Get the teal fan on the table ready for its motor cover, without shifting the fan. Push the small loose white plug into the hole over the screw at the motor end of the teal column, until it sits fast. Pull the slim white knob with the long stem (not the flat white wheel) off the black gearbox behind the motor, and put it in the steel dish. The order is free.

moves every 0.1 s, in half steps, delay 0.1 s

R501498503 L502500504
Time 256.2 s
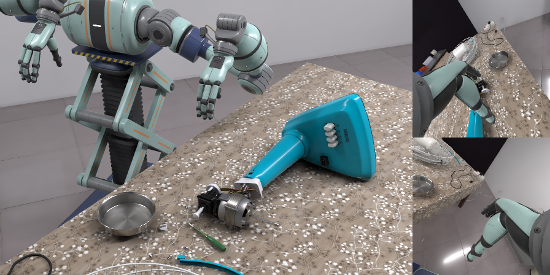C532 R384648577500600499460499408096t515488623i521606624m504606625r487607622e317611631 L502660549500600501539500592096t515512623i521394624m504394625r487393622e539671620

L501498503m500502500
Li498500500m500519499r500511501
Li496500500m500544485r500542494
Li495500500m502554462r502563467
Lm502539457r503548448
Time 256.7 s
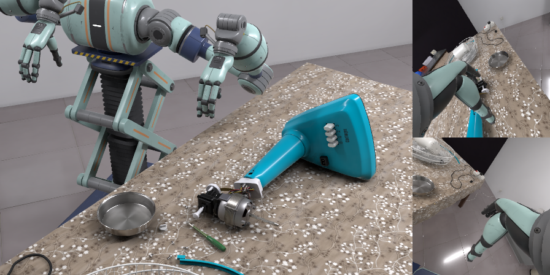C532 R384648577500600500460500408096t515488623i521606624m504606625r487607622e317611631 L502660549500600501539499592090t515512623i519395624m504419622r487412622e539671620

Li498500500m502515471r502520458
Lm501504488r501502479
Lm500501494r500500492
Lm500500496
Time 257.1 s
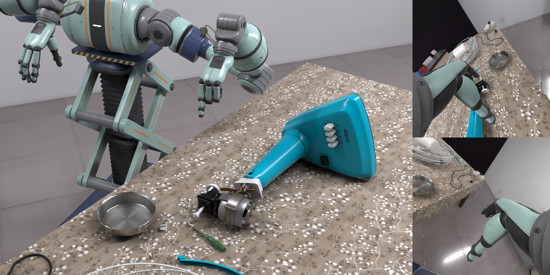C532 R384648577500600500460500408096t515488623i521606624m504606625r487607622e317611631 L502659549500600501539499592072t515512623i515395624m506457578r490460569e539671620

Le499492490
Le491500480
Le487506476
R501500503 Le483508474
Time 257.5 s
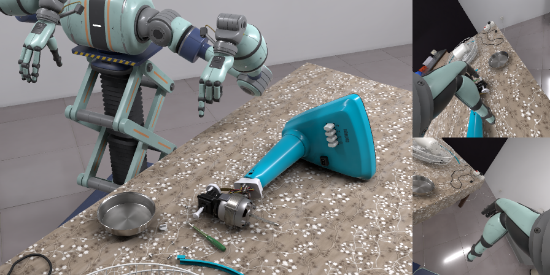C532 R384648577500600500460500408096t515488623i521606624m504606625r487607622e317611631 L502659549500600501539500592072t515512623i515394624m506456575r490460566e538672619

Le481510473
Le481508473
hold
hold
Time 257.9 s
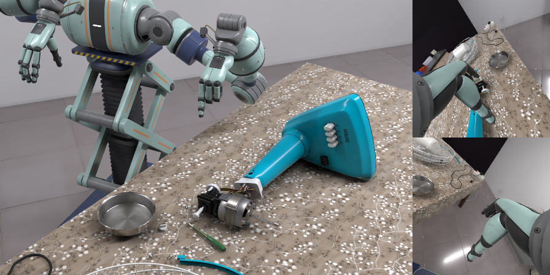C532 R384648577500600500460500408096t515488623i521606624m504606625r487607622e317611631 L501659549499600501539500592072t515512623i515394624m506456575r490460566e533677614

L502498504
hold
hold
hold
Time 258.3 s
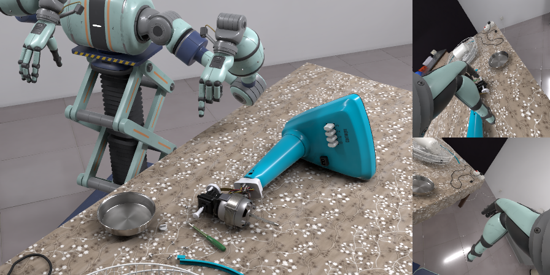C532 R384648577500600500460500408096t515488623i521606624m504606625r487607622e317611631 L502659549500600501539499592072t515512623i515394624m506456575r490460566e533677614

L493516489500496500500t500497501i500503501e505492503
L486534473500494500500t500493502i500506502e513484510
L478554454500490500500t500491501i500509501e522476518
L474570442499486502500t500489501i500510501e515478509
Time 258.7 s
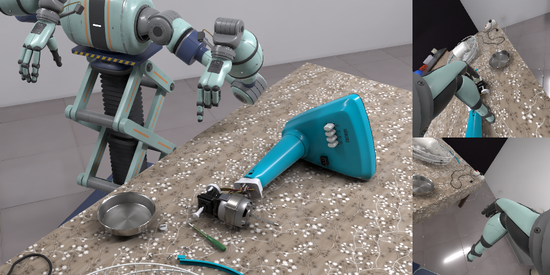C532 R384648577500600500460500408096t515488623i521606624m504606625r487607622e317611631 L499665545500600501536499593065t515508624i515399625m506456575r490460566e535676617

L469578435497484501500t500490500i500510500
L468580429497482501500t500490500i500510500e490492473
L465572426497476501500t500491500i500510500e482490456
L464562423497468501500t500490500i500510500e472484441
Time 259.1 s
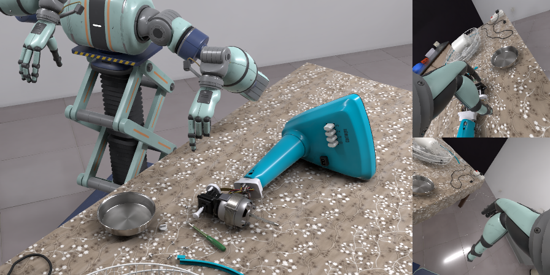C532 R384648577500600500460500408096t515488623i521606624m504606625r487607622e317611631 L492682529500600501524499597044t515494625i515413626m506456575r490460566e534675614

L467546422497458501500t500491500i500510500e458490430
L469532423497452501500t500492500i500511500e430518419
L465522418497446501500t500492500i500511500e399536405
L457518409497438501500t500491500i500511500
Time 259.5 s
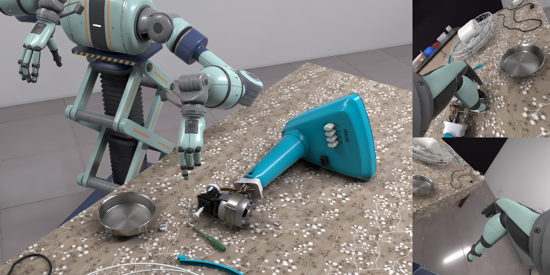C532 R384648577500600499460499408096t515488623i521606624m504606625r487607622e317611631 L485692512500600502492498600027t515483625i515427626m506456575r490460566e522677599

L457518416496444500500t500490499i500507499
L465526435497462498500t500489499i500507499
L477532456497480498500t500497499i500506499m500500499
L486530473t501489497i502514496m500500497r500499498
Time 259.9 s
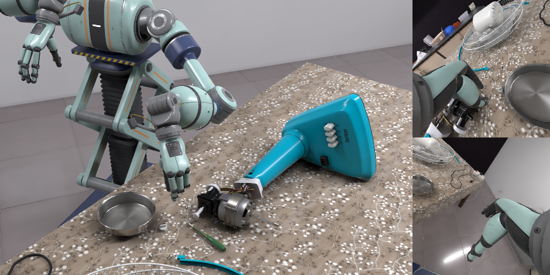C532 R383648577500600500460500408096t515488623i521606624m504606625r487607622e317611631 L477698495500600501459499591009t515471624i516437625m506456575r490460566e504680587

L494520487497498501500t499500500i500500501m499500500r500499500
L498508496t499499501m500500501r500500501
Lt500498500i500501500m500500501r500500501
Lt501485496i502515495m500500497r500500497
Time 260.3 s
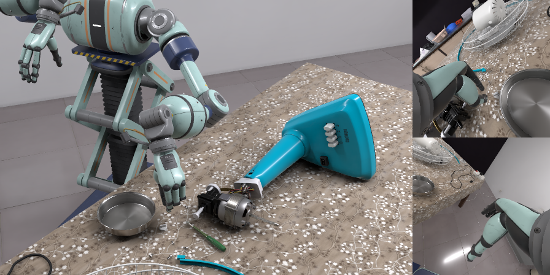C532 R384648577500600500460500408096t515488623i521606624m504606625r487607622e317611631 L475702492500600500457500590005t515468624i516440626m506456574r490459566e502681586

Lt500500501i499498500m500500501r500501500
Lm500500501r500500501
Lr500500502
L503496507
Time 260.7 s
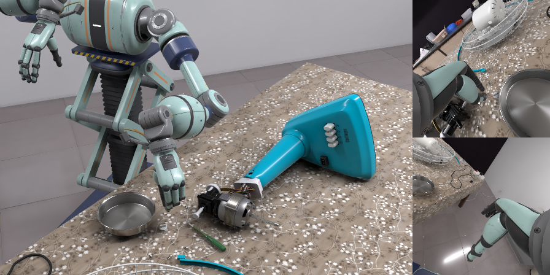C532 R384648577500600500460500408096t515488623i521606624m504606625r487607622e317611631 L475702492500600500457500590001t515465624i516442625m506456574r490460565e502681586

Lt500501500
hold
hold
L499502502
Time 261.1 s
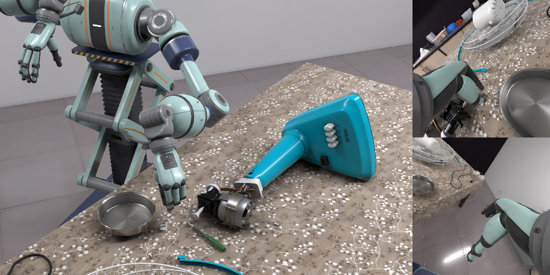C532 R384648577500600500460500408096t515488623i521606624m504606625r487607622e317611631 L476701493500600500457500590005t515468625i516440625m506456574r490460566e503681586

L495516497500506500500
L491532492500512500500
L487540490500512500500
L489540491500510500500
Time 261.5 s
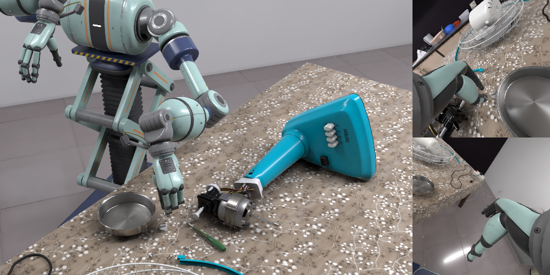C532 R384648577500600500460500408096t515488623i521606624m504606625r487607622e317611631 L474706491500600500462500593005t515468625i516440625m506456574r490460566e501683587

L493534496500508500500
L499526502
L501518503
L501510503
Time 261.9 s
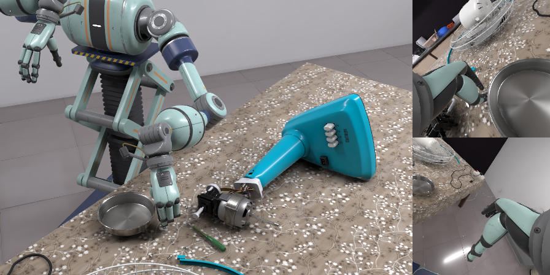C532 R384648577500600500460500408096t515488623i521606624m504606625r487607622e317611631 L473713490500600500466500594005t515468625i516440625m506456574r490460566e501685588

L501504503
hold
hold
hold
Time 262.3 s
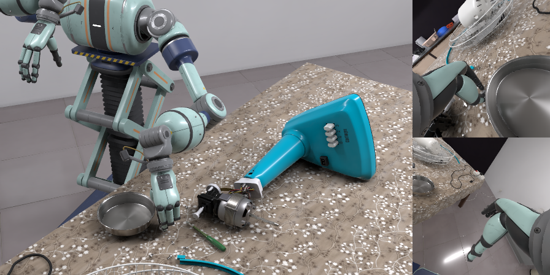C532 R384648577500600500460500408096t515488623i521606624m504606625r487607622e317611631 L472715490500600500466500594005t515468625i516440625m506456574r490460566e501685588

Lt500495500i500502501
Lt500494500i500504501
Lt500494500i501506500
Lt500493499i500501499
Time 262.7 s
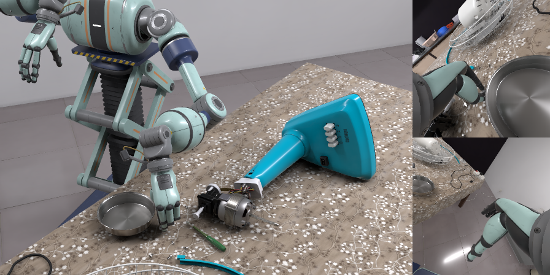C532 R384648577500600500460500408096t515488623i521606624m504606625r487607622e317611631 L472714490500600500466500594000t515464625i516441627m506456574r490460566e501685588

Lt500494499
Lt500496498i501506498
Lt501493497i502511497m500500497r500500497
Li502512497
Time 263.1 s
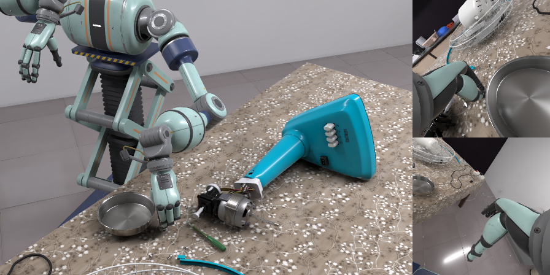C532 R384648577500600500460500408096t515488623i521606624m504606625r487607622e317611631 L472714490500600500466500594000t515460624i516443625m506456574r490460566e501685588

Lm500500497r500500497
L501494505m500500497r500500497
L501484505m500500497
L502470504m500500497r500500497
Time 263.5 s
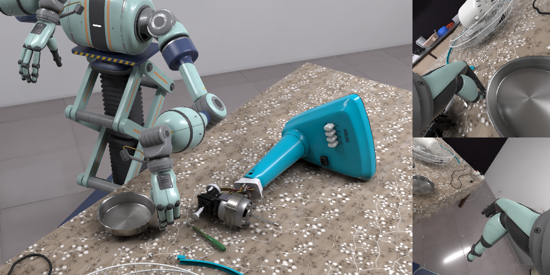C532 R384648577500600500460500408096t515488623i521606624m504606625r487607622e317611631 L472714490500600500466500594000t515461624i516445626m506456570r490460562e501684588

L504460505
L506456506m500500497r500499497
L508462507
L506472506m500500497r500499498
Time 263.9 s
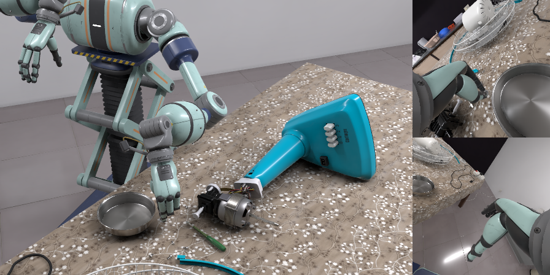C532 R384648577500600500460500408096t515488623i521606624m504606625r487607622e317611631 L473706490500600500466500594000t515461624i516445626m506456566r490459558e502682586

hold
Lm500499498r500499499
hold
hold
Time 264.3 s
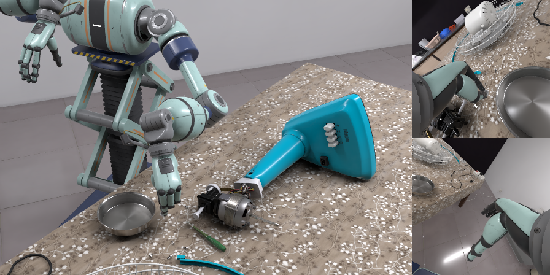C532 R384648577500600500460500408096t515488623i521606624m504606625r487607622e317611631 L474703491500600500466500594000t515461624i516445626m506455564r490458557e502681586

L508476510
L519452516
L531430526499500497500e514470492
L543424537498500496500
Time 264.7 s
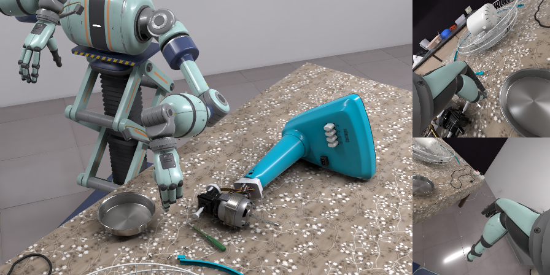C532 R384648577500600500460500408096t515488623i521606624m504606625r487607622e317611631 L475699492500600500466500594000t515461624i516445626m506455563r490458556e503680586

L559442549495498492500
L574468563496498488500
L585486572495498485500
L588496576493500484500
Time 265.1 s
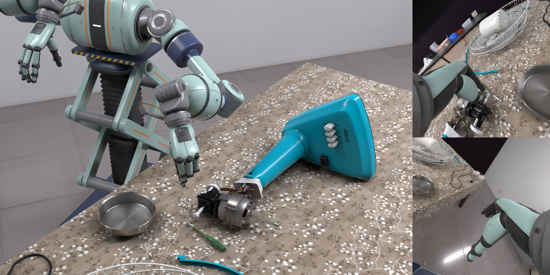C532 R384648577500600500460500408096t515488623i521606624m504606625r487607622e317611631 L490686503508600496466506594000t515461624i516445626m506455563r490458556e521673596

L577500567493500484500e570468563
L566502558497498486500e552466550
L557502553497498489500e528500542
L557502553494500490500e505546538
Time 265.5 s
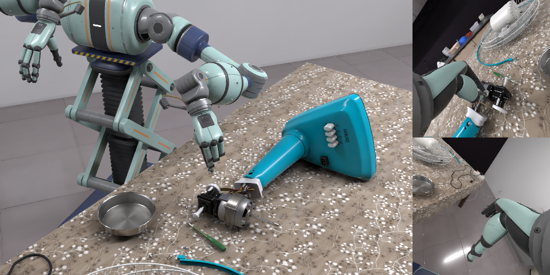C532 R384648577500600500460500408096t515488623i521606624m504606625r487607622e317611631 L505685516519598491467515593000t515461624i516445626m506455563r490458556e536667611

L563502554496500488500e493572540
L564504557496498488500e493562543
L558506551496498488500e499538541
L550512541497498489500e501524533
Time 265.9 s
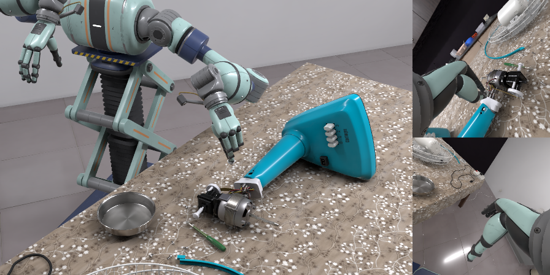C532 R384648577500600500460500408096t515488623i521606624m504606625r487607622e317611631 L519685526527595487468522592000t515461624i516445626m506455563r490458556e536681624

L534520520e499516518
L519528504499500497500e498506503
L509520501
hold
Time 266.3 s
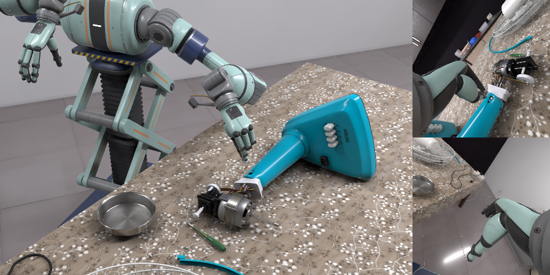C532 R384648577500600500460500408096t515488623i521606624m504606625r487607622e317611631 L525689530531594485469525592000t515461624i516445626m506455563r490458556e535685629

hold
hold
L507512500
L512524496
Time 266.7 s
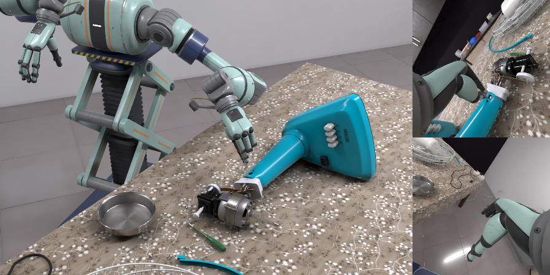C532 R384648577500600500460500408096t515488623i521606624m504606625r487607622e317611631 L526690530532594486469525592000t515461624i516445626m506455563r490458556e535685629

L511528497
L509522501
L506514501
L504508500
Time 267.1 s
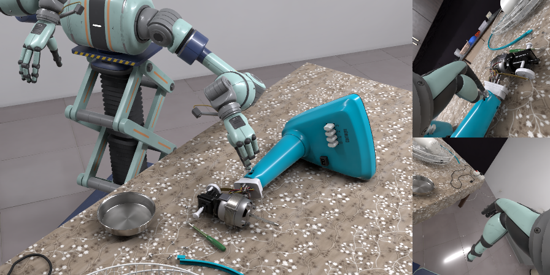C532 R384648577500600500460500408096t515488623i521606624m504606625r487607622e317611631 L528696529532594486468524592000t515461624i516445626m506455563r490458556e535688631

L504506500
L503506502
hold
L501500503
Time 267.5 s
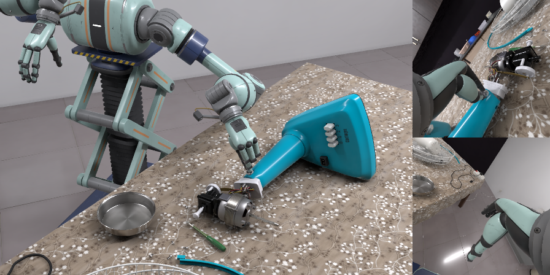C532 R384648577500600500460500408096t515488623i521606624m504606625r487607622e317611631 L529698528532594486469525592000t515461624i516446626m506455563r490458556e534688632

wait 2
L501502503
L503506502
L503508502
L504512500
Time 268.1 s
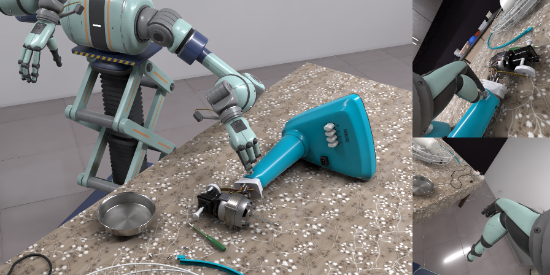C532 R383648578500600499460500408096t515488623i521606624m504606625r487607622e317611631 L529698528532594485469525592000t515461624i516446626m506455563r490458556e534688632

L506514501
L506516501
L504516500
hold
